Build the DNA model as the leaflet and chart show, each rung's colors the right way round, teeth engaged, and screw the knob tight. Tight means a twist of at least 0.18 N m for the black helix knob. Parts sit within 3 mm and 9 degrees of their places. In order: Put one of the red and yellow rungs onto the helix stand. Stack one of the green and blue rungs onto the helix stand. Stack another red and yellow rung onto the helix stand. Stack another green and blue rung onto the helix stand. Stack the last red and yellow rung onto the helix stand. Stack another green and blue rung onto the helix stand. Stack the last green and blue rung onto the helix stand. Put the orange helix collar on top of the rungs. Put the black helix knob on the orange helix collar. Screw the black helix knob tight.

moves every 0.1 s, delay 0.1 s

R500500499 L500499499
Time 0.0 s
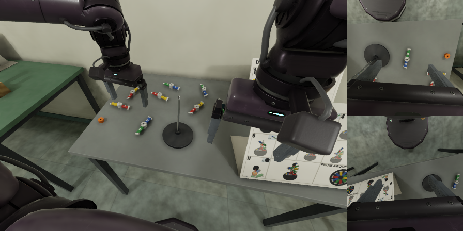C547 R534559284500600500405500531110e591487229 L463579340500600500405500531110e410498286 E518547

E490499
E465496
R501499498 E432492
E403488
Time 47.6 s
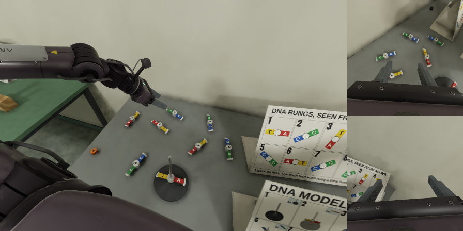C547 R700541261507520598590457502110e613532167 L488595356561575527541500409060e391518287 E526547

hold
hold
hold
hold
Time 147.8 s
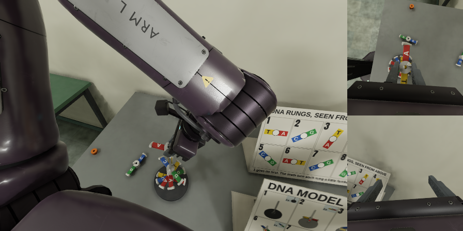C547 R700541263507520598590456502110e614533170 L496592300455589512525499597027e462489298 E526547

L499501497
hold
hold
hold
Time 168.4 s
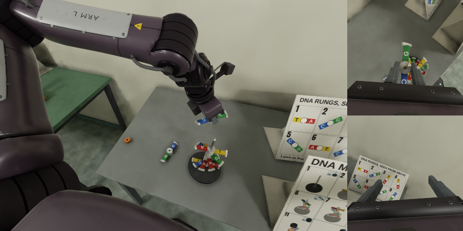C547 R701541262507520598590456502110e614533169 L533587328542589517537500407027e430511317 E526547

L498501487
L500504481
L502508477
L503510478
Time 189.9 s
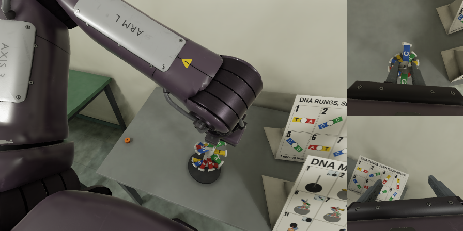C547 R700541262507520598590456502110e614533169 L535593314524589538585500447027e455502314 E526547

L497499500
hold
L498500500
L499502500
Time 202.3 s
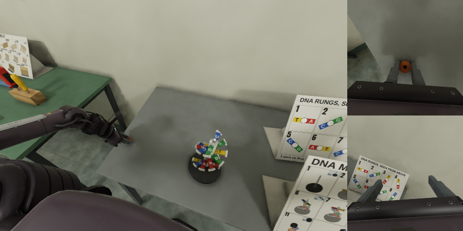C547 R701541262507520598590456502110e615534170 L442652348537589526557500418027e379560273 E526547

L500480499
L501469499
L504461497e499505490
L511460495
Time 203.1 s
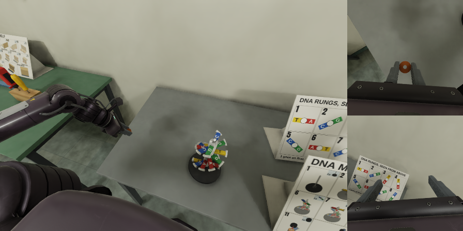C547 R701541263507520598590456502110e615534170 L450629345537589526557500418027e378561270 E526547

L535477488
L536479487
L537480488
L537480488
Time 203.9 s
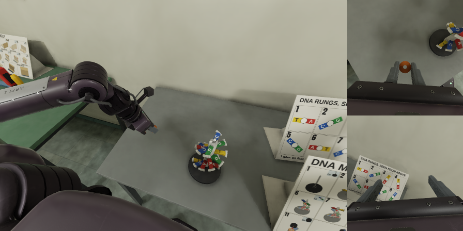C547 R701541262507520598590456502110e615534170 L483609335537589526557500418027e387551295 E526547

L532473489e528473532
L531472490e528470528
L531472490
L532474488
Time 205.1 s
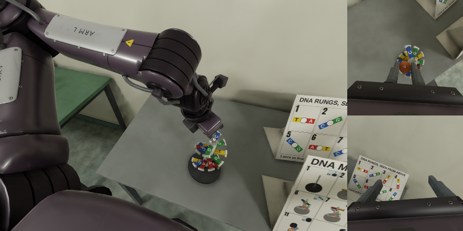C547 R701541262507520598590456502110e614533170 L529590317537589526557500418027e434518323 E526547

L510507493
L504504496
hold
hold
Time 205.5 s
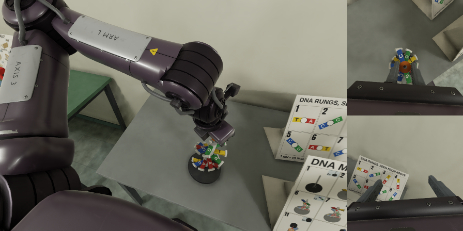C547 R700541262507520598590456502110e614533169 L535593314537589526557500418027e442517324 E526547

hold
hold
hold
L498500500
hold
hold
L498499500
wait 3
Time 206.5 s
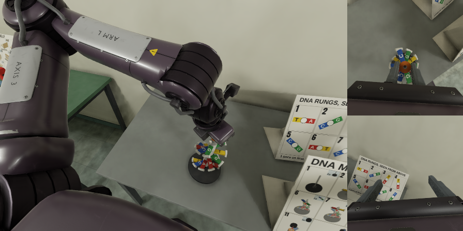C547 R701541262507520598590456502110e614533169 L535593314537589526557500418027e442518324 E526547

L499500500
L499502500
L498504500
L498504500
L499504499
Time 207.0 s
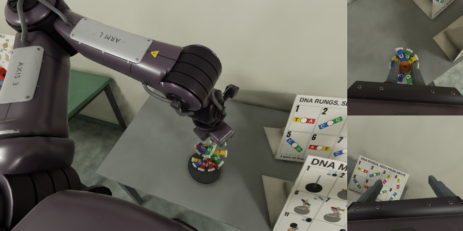C547 R701541262507520598590456502110e614533169 L535595314537589526557500418027e442518324 E526547

L499504499
L499503499
L499503499
L499504499
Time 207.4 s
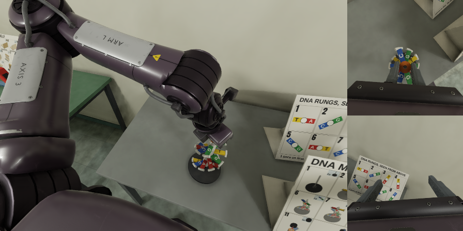C547 R701541262507520598590456502110e614533169 L535596314537589526557500418027e443519325 E526547

L498503500
L498502500
L498502499
hold
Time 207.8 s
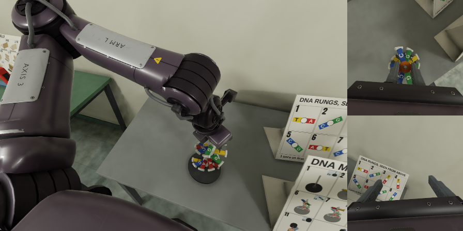C547 R701541262507520598590456502110e614533169 L535598314537589526557500418027e443520325 E526547

L498501499
L498502500
L498502500
L498503500
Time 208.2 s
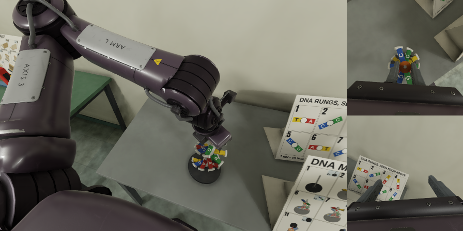C547 R701541262507520598590456502110e614533170 L535598314538589526557500418027e443520325 E526547

L498505500
L499500500500500500500
hold
hold
L498499499
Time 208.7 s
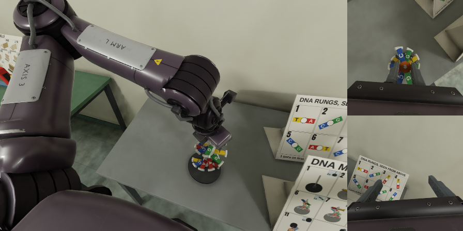C547 R701541263507520598590456502110e614533169 L535599314538589526557500418027e443520325 E526547

hold
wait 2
L498500500
hold
L498500499
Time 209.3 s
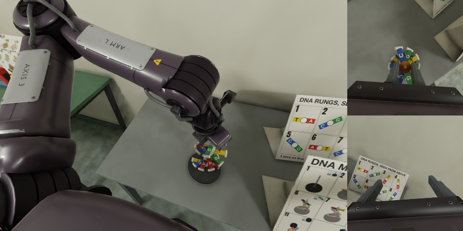C547 R700541262507520598590456502110e614533169 L535599314538589526557500418027e443520325 E526547

hold
L498501499
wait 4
L498500499
L498501499
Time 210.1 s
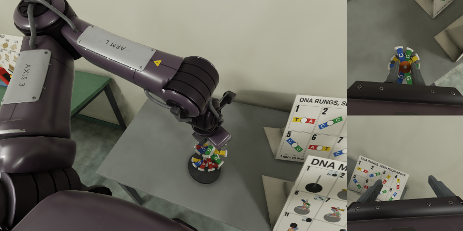C547 R700541262507520598590456502110e614533169 L535599314538589526557500418027e443520325 E526547

L498502499
hold
L498501499
hold
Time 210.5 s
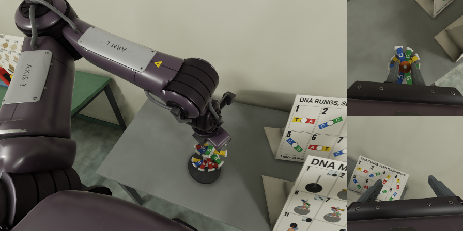C547 R700541262507520598590456502110e614533169 L535600314538589526557500418027e443521325 E526547

L498501499
hold
hold
L497500499
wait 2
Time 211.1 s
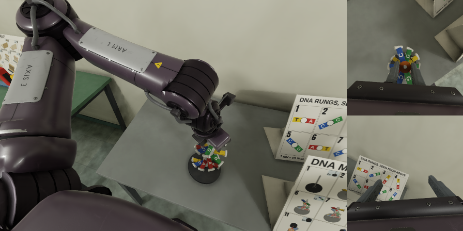C547 R700541262507520598590456502110e614533169 L534600314538589526557500418027e443521326 E526547

L498499499
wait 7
L498499499500500500533
hold
hold
hold
hold
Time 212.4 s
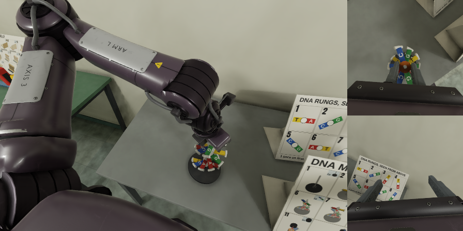C547 R700541262507520598590456502110e614533169 L534600314538589526557500418035e443521326 E526547

L499499500
hold
hold
L499498500
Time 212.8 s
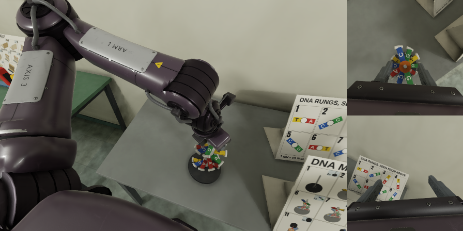C547 R701541262507520598590456502110e614533169 L535600314538589526557500418060e443521326 E526547

L499493499
L498487499
L498480499
L498474499
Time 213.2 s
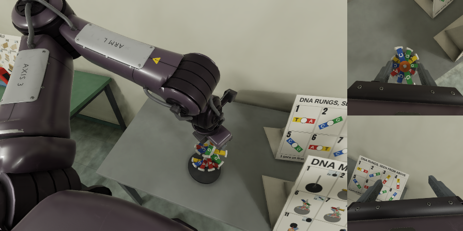C547 R701541262507520598590456502110e614533169 L534596314538589526557500418060e443520325 E526547

L498476500
L499480500
L499485500e499489494
L499489500e500488493
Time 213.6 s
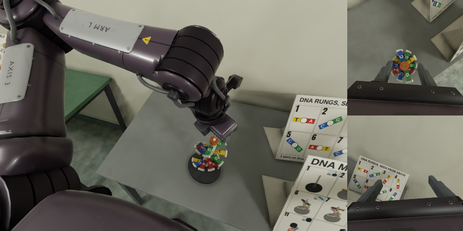C547 R701541262507520598590456502110e614533169 L534587314538589526557500418060e440516323 E526547

L499494499
hold
hold
hold
R498497499 L498498500
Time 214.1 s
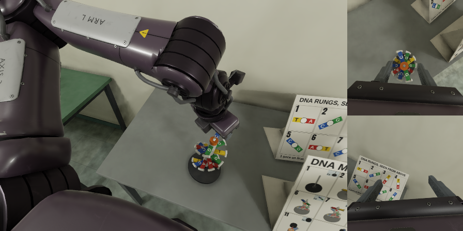C547 R701541262507520598590456502110e614533169 L535585314538589526557500418060e440513321 E526547

R498493499e501496502 L498494499e502495500
R498488499e501490502 L498488499e502488500
R497482499e501484501 L498482499e503482500
R497478499e501480502 L498478500e502479500
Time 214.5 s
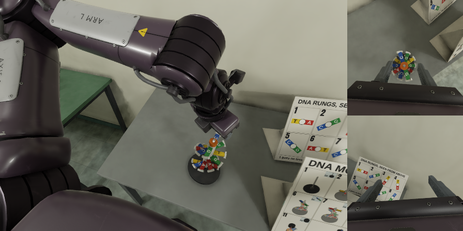C547 R701540262507520598590456502110e614534169 L534584314538589526557500418060e439514321 E526547

R498473499e501478503 L499474500e502478499
R498474499e502479503 L499475500e502479499
R498477499e501481502 L499478499e502480500
R498480499e502482502 L498481499e503481501
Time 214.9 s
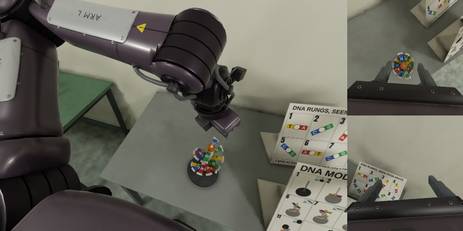C547 R701539262507520598590456502110e614534170 L535583314538589526557500418060e439513320 E526547

R498480499e502481502 L498480499e503480501
R497479499e501480502 L498479500e503479501
R497478500e501479502 L498479500e503479500
R497478499e502480502 L498479500e503479500
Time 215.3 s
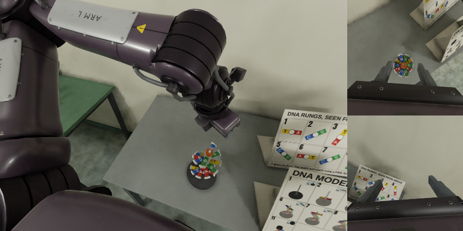C547 R700539262507520598590456502110e614534169 L534583314538589526557500418060e439514321 E526547

R498478499e502481502 L499479499e503479500
R498479499e502481502 L499479499e503480500
R498478499e502481502 L498479499e502480500
R497478499e501480502 L498478500e502480500
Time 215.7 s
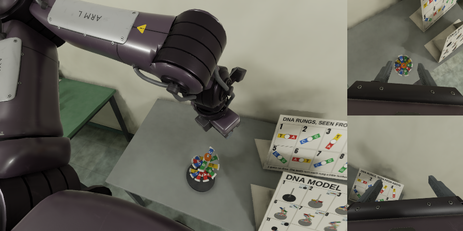C547 R701539262507520598590456502110e614534170 L535583314538589526557500418060e439514321 E526547

R497479499e501481502 L498479500e503480501
R497480500e502481502 L498480499e503480501
R498479500e502480502 L498481499e503479501
R498483499e502481502 L499484499e504480502
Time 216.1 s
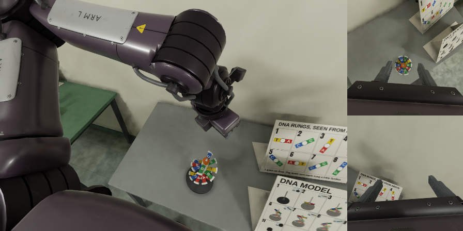C547 R700539262507520598590456502110e614534169 L534583314538589526557500418060e439514321 E526547

R498489499e502487501 L499489499e504486502
R497495499
hold
L498499500
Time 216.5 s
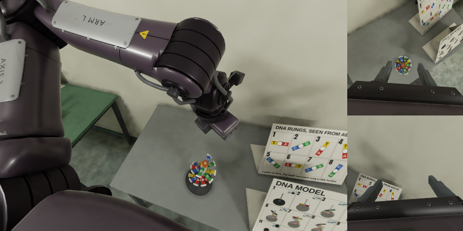C547 R700541262507520598590456502110e614534169 L535585314538589526557500418060e440513321 E526547

hold
hold
R496500499499501504500
R494502499498502508500 L497499500
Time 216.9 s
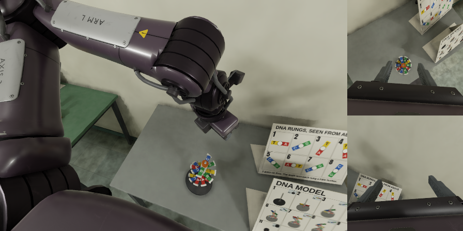C547 R700541262507520598590457502110e614534169 L534585314538589526557500418060e439513321 E526547

R491504499497503512500 L495499501
R489506498497504516496 L492499502
R488507498496504518500 L488500504
R488508498496505517494 L485501505
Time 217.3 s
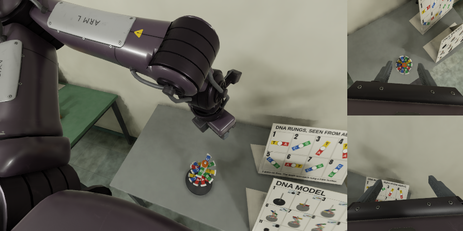C547 R697544262507526596597477499110e612532167 L532585315538589526557500418060e437514321 E526547

R489508498496505517500 L483501507
R489508499496505517500 L481501508
R489508499496506517500 L478502510
R489507498496507517497 L476502511
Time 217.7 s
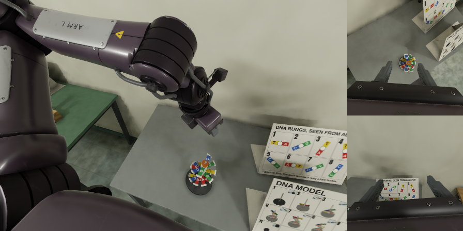C547 R694548262507534594600503492104e610530166 L525586319538589526557500418060e430517321 E526547

R488508498495507517500 L474502511
R488508498495506517500 L472502512e472511491
R489507498496507516500 L471502513
R489507499496508516496 L471502513
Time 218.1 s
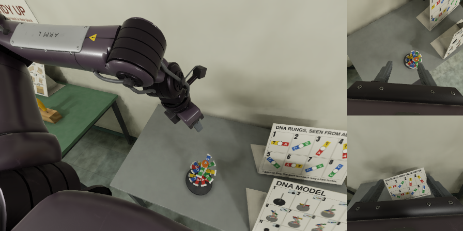C547 R690552261507542591594527480101e609528164 L514587324538589526557500418060e417523318 E526547

R490508498496508516500 L469503513
R490508498496508516500 L468503514
R490507498496508516500 L468502514
R489507499496509516497 L468502514
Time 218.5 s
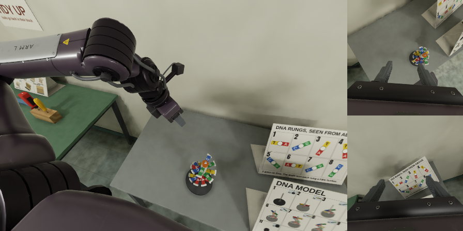C547 R686556261507549587581548467097e608527163 L502588330538589526557500418060e403532312 E526547

R489508499495509515500 L468502515
R489507498495509515500 L468502514
R489508498496510515500 L468502514
R489508498496511515497 L469502514
